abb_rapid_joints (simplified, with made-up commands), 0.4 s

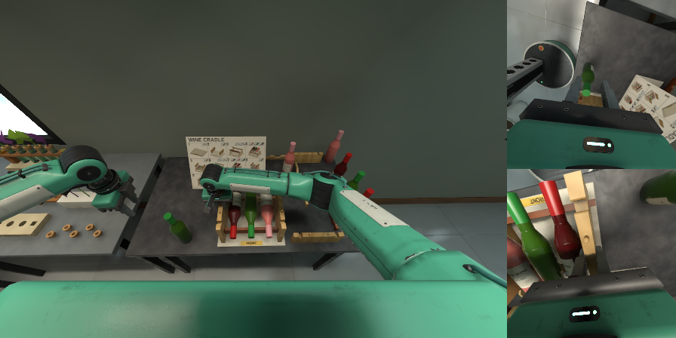R joints 59 -1 -87 81 59 -88 81, 486 141 163, 0 0 -100, -2 100 0, 18. L joints 32 82 -40 130 79 -88 -39, 400 399 323, 0 0 -100, 99 10 0, 37. Torso joints 799. Base. Head 0 49. Camera 132 3 827, 65 0 -76, 0 -100 0
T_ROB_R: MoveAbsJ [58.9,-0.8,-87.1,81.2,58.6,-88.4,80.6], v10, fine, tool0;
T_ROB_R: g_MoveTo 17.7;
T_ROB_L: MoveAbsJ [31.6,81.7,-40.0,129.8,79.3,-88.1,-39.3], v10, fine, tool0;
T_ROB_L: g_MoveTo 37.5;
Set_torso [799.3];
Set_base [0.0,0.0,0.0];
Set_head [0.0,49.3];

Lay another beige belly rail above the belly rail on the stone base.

T_ROB_R: MoveAbsJ [58.9,-0.8,-87.0,81.3,58.6,-88.5,80.6], v10, fine, tool0;
T_ROB_R: g_MoveTo 28.7;
Set_base [-0.1,-0.1,0.0];
Set_head [0.1,49.4];
